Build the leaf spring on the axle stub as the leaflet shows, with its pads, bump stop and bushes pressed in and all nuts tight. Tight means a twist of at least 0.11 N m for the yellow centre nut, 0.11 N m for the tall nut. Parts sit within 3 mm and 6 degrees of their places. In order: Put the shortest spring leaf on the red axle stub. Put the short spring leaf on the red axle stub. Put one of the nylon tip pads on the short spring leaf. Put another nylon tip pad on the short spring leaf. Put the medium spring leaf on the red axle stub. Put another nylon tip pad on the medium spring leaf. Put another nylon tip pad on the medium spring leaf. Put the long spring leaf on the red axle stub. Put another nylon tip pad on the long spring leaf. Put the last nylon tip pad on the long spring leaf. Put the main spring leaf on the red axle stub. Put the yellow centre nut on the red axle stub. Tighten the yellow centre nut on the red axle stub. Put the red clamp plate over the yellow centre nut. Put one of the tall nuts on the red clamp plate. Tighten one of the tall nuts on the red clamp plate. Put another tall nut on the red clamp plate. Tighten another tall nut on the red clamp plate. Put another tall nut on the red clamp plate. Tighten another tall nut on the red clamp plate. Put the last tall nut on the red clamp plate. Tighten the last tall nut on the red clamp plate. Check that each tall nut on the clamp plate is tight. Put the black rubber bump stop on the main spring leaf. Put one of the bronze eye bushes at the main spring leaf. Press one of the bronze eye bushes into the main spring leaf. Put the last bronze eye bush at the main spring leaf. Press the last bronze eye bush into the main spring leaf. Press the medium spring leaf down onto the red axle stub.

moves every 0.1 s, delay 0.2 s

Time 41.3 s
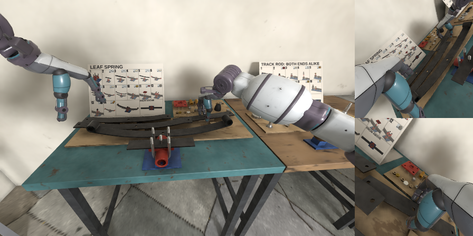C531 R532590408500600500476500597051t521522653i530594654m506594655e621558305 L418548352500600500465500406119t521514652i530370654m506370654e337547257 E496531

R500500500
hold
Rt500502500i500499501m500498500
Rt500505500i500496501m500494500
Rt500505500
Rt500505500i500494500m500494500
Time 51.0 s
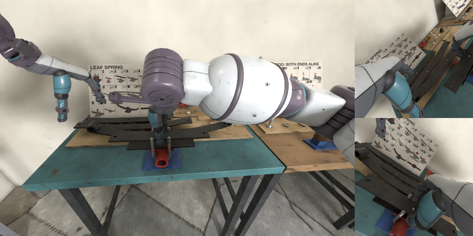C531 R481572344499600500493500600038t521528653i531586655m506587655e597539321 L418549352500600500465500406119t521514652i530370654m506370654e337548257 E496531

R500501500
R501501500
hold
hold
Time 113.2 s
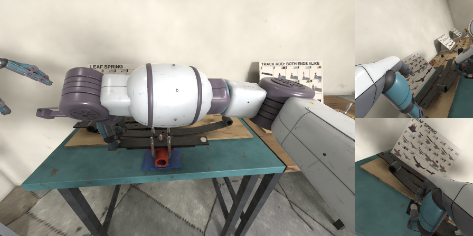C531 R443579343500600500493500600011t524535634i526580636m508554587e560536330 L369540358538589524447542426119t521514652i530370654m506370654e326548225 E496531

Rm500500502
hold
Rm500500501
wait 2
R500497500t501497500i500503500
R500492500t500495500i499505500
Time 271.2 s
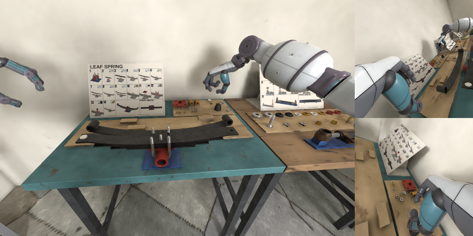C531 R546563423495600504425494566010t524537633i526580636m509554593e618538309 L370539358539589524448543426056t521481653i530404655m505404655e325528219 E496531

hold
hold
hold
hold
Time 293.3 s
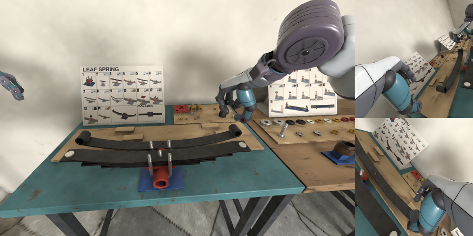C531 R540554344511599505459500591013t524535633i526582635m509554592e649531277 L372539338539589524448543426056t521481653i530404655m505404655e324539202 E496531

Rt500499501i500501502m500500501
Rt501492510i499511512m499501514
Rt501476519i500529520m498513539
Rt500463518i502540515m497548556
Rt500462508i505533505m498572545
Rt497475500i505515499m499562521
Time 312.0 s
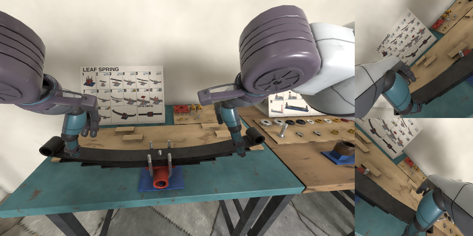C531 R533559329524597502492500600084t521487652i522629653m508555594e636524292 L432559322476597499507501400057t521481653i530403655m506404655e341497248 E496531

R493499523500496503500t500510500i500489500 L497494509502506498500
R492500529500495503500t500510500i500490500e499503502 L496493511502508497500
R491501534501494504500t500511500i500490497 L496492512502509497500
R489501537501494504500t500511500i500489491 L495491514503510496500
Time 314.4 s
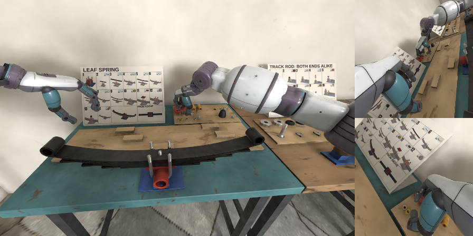C531 R502585408497600505448495585013t524535633i526582635m508554593e609546314 L413556355516597519434525429057t521481653i530403655m506404655e328522231 E496531

R500509499 L498500503500503499500
R500505500
R500502500
hold
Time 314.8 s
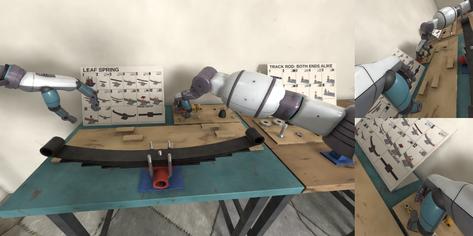C531 R502590408497600505448494585013t524535633i526582635m509554593e609549314 L412556357519596519431526432057t521481653i530403655m506404655e328523232 E496531

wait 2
R500504500
R500507499
R501511499e502501499
R501512500
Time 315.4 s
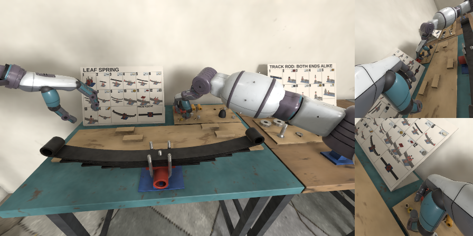C531 R502590408497600505448494585013t524535633i526582635m509554593e609550314 L412556357519596518431526432057t521481653i530403655m506404655e329523232 E496531

R501512501
R500511501
R500507500
hold
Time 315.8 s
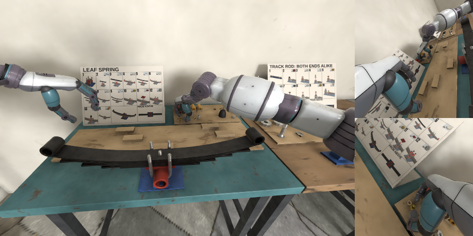C531 R502595408497600505448494585013t524535633i526582635m509554593e609551314 L412556357519596518431526432057t521481653i530403655m506404655e329523232 E496531

hold
Rt500503500i500497500
Rt500505500i500496500
Ri500496500
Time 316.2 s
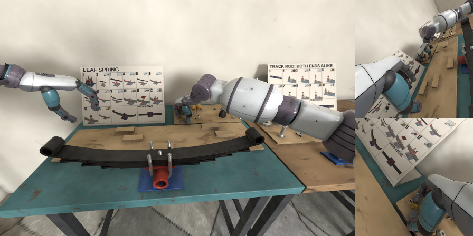C531 R502596408497600505448494585013t524535633i526582635m509554593e610552314 L412556357519596518431526432057t521481653i530403655m506404655e329523232 E496531

Ri500496500
Ri500496500
Rt500501500i500495500
Rt500498500i500499500
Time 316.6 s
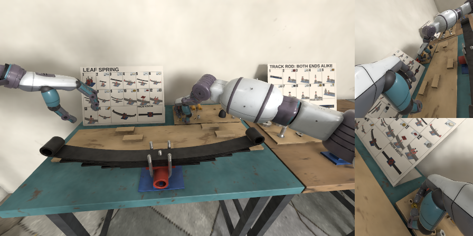C531 R502596408497600505448494585006t524539633i526577635m509554593e609552314 L412556357519597518431526432057t521481653i530403655m506404655e329523232 E496531

Rt500501499i500499499m500500497
Rm500499496
Rt501504499i501497499
Rm500500496
R500499500m500500496
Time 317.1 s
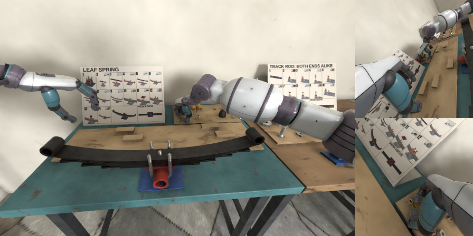C531 R502596408497600505448494585005t524539633i527575635m509554590e609552314 L412556357519597518431526432057t521481653i530403655m506404655e329523232 E496531

R500497500t500503499i500497499m500500496
R500495500m500500496
R500493500t500503499i500497499m500500496
R500492500
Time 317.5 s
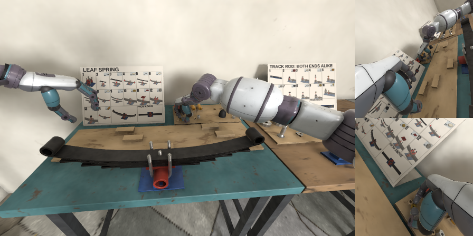C531 R502595408497600505448494585002t524541633i527573635m509554585e610551314 L412556357519597518431526432057t521481653i530403655m506404655e329523232 E496531

R500493500t500502500i500498500m500501498
R500496500t500501500i500499500m500501501
R500498500
Rt500502499i500498499m500500503
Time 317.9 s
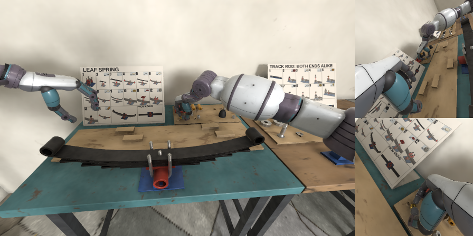C531 R502592408497600505448494585002t524541633i527573635m509554582e609550314 L412556357519597518431526432057t521481653i530403655m506404655e329523232 E496531

hold
hold
R499498499
R499494499
R499488498
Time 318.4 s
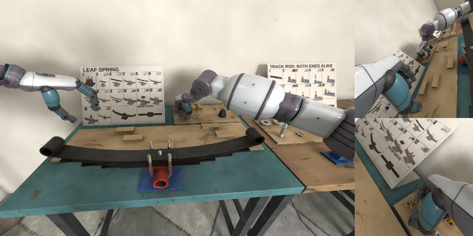C531 R502592408497600505448494585002t524541633i527573635m509555585e609550314 L412556357519597518431526432057t521481653i530403655m506404655e329523232 E496531

R499483498
R499478497e500487501
R499475495
R498476488499501500500
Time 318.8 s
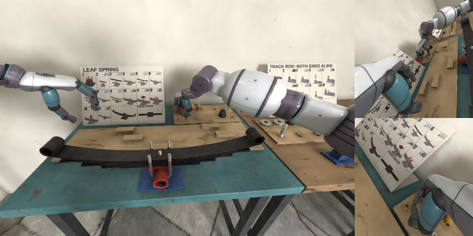C531 R502587407496600505448494585002t524541633i527573635m509555585e609548314 L412556357519597518431526432057t521481653i530403655m506404655e329523232 E496531

R497479481498502500500
R495484474498503499500
R493488470498504499500
R492489468498504500500e505490497
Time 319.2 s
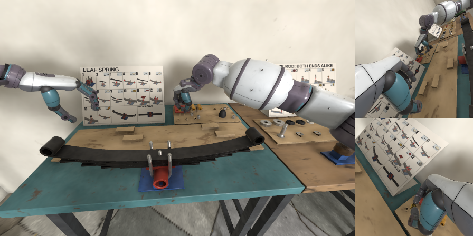C531 R501577401497600504450495586002t524541633i527573635m509555585e610543314 L412556357519596518431526432057t521481653i530403655m506404655e329523232 E496531

R492489468498504500500
R491489467497504499500i500497499
R491490467497504499500t501503499
R491489469497504500500m500500499e500490500
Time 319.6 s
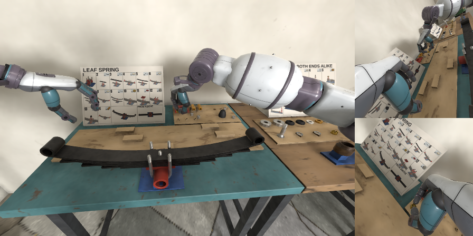C531 R497573387497600502455497589002t524541633i527573635m509555585e613540312 L412556357519596518431526432057t521481653i530403655m506404655e329523233 E496531

R491489470497504500500i501496498m500500498
R491489468497504500500t500504499m500500497 L500500500
R491490467498503499500
R491490467498503499500
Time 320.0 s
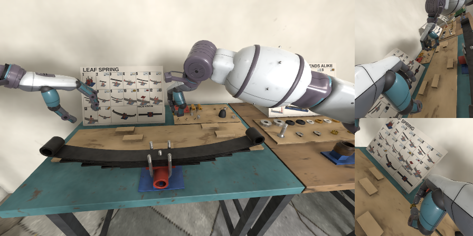C531 R494568374497600499461500592002t525541633i527573635m509555583e613536312 L412556357519597518431526432057t521481653i530403655m506404655e329523232 E496531

R491489469497504500500e495488502
R491490468497504500500
R492491467497503499500
R493494466498502499500
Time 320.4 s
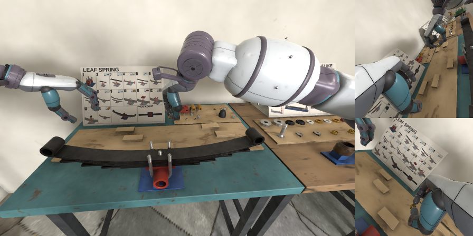C531 R490564360497600496466503594002t524541634i527573635m509555582e612533313 L412556357519597518431526432057t521481653i530403655m506404655e329523232 E496531

R493495467e498492501
R494499465i500497499m500501499
R495500464t500503499
R495502464499500500500m500500501
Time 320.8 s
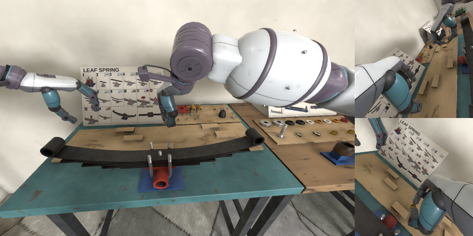C531 R487562346497600495469504595002t524541634i527573635m509555582e610530313 L412557357519597518431526432057t521481653i530403655m506404655e329523232 E496531

R495502465e496494502
R495505469m500499502
R495507475
R497512485m500500501
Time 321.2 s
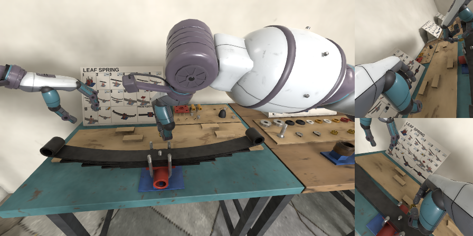C531 R485562331497600495469504595002t524541634i527573636m509555582e609528314 L412556357519597518431526432057t521481653i530403655m506404655e329522232 E496531

R499517494i500498499m500500501
R501517499m500500502
R501513500
R501507500
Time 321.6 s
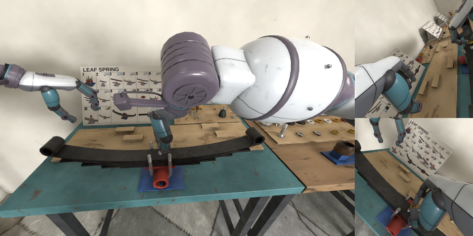C531 R484567325498600494469505595001t524541634i527573636m509555584e608530315 L412556357519596518431526432057t521481653i530403655m506404655e329523232 E496531

hold
R500500500
hold
hold
R499501501
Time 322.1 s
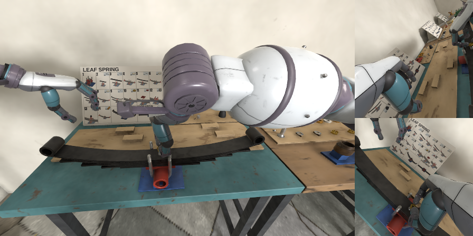C531 R484570325497600494469505595001t524541634i527573636m509554585e608532315 L412556357519596518431526432057t521481653i530403655m506404655e329523232 E496531

R499502501
R499503501
R499502501
R499501501
hold
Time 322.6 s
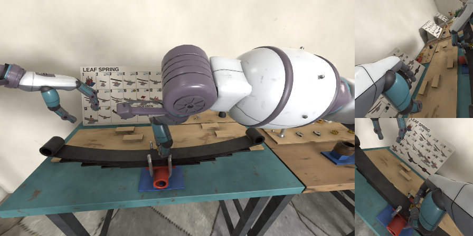C531 R484571325497600494469505595001t524541634i527573636m509554585e608532315 L412556357519597518431526432057t521481653i530403655m506404655e329523232 E496531

hold
hold
R500501499
hold
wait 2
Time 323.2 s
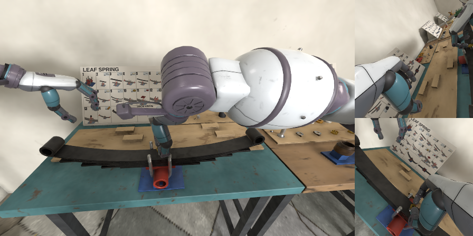C531 R483571325497600494469505595001t524541634i527573636m509554585e608533315 L412556357519597518431526432057t521481653i530403655m506404655e329523232 E496531

R500501499
hold
R500502499
Re501497499
hold
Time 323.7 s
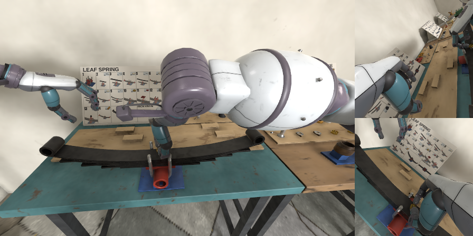C531 R483572325497600494469505595001t524541634i527573636m509554585e608533315 L412556357519597518431526432057t521481653i530403655m506404655e329523232 E496531

hold
hold
hold
R501500501500507500500
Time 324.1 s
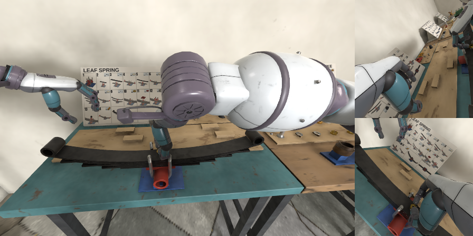C531 R483573325497600494469505595001t524542634i527573636m509554585e608533315 L412557357519597518431526432057t521481653i530403655m506404655e329523233 E496531

R501500501500514500500
R500500500500518500500
R500500500501518500500e482490508
R500500500501518499500e483481507
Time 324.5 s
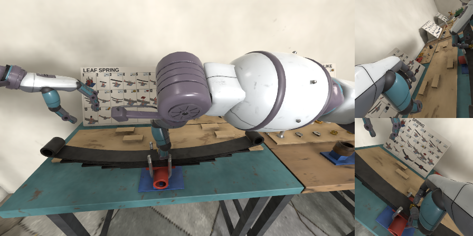C531 R484573325496600494481505598001t524542634i527573636m509554585e606533316 L412557357519597518431526432057t521481653i530403655m506404655e329523233 E496531

R500500499500518499500e483472505
R499499499500518499500i500497499m500500499e483467504
R500501500500517499500t501504498i501496499e483470503
R500499501500511499500t501505498m500500498
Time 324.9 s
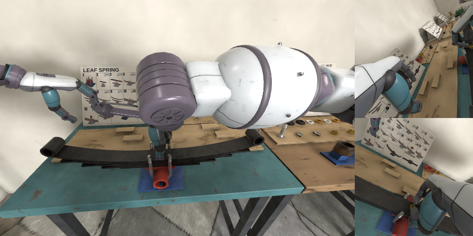C531 R484572325495600496508504600002t524541634i527572635m509554585e599525319 L412556357519597518431526432057t521481653i530403655m506404655e329523233 E496531

R500499500m500501497
R500500499500500500500i500498499
Rt499499501i499500501m500500510
R500500500t499498501i499505501m500500508
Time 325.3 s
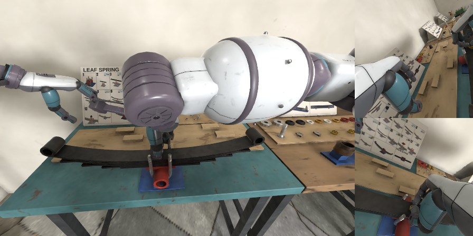C531 R484572325495600496521505598000t525546632i528568634m509555582e595518320 L412556357519597518431526432057t521481653i530403655m506404655e329523233 E496531

Rt500494501i499509501m500500504
Rt500491501i499511500m500500503
Ri499508500m500500503
Rt500495500m500500504
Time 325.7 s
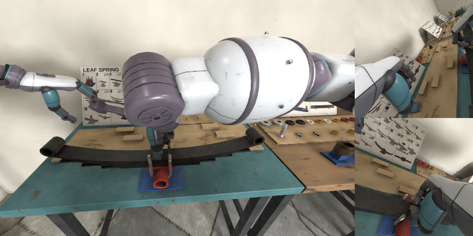C531 R484572325495600497520504598002t524542633i527574635m509555589e595518319 L412556357519597518431526432057t521481653i530403655m506404655e329523232 E496531

hold
hold
hold
R500500500501497499500e502490497
R500501500501493498500e504485495 Le500501500
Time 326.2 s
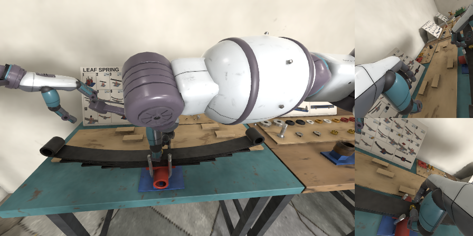C531 R484572325495600497520504598011t524536633i526581635m509555593e595518319 L412556357519597518431526432057t521481653i530403655m506404655e329523232 E496531

R499500500502490497500e505482494
R499499500503488498500
R500502500503486497500
R499501501503485496500e508497496
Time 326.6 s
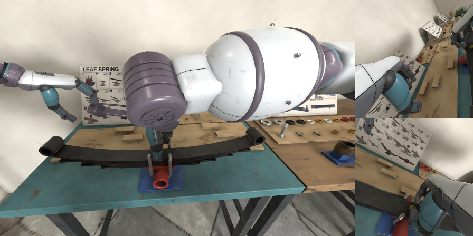C531 R484572325498600499510502600011t524536633i526581635m509555593e596512318 L412555357519596518431526432057t521481653i530403655m506404655e329522232 E496531

R499500501503486496500
R500500500503487497500
R501501500502488498500
R501502500502489498500
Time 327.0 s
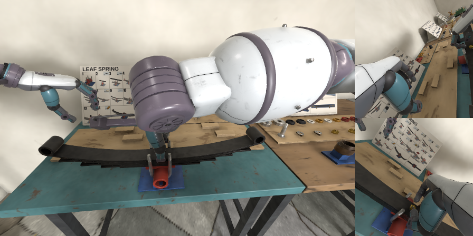C531 R484572325504600503489497599011t524536633i526581635m509555593e598510316 L412555356519597518431526432057t521481653i530403655m506404655e329522232 E496531

R500502500502491498500
R500503500501494499500e505509500
R500505500500497500500
R500507500500499500500
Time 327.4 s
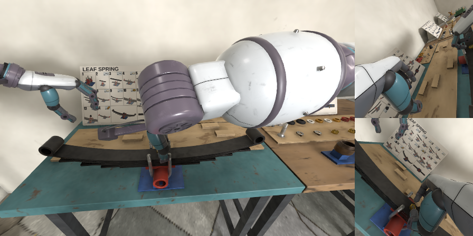C531 R484573326507600507474495596011t524536633i526581635m509555593e601511315 L412555357519597518431526432057t521481653i530403655m506404655e329523232 E496531

hold
hold
hold
hold
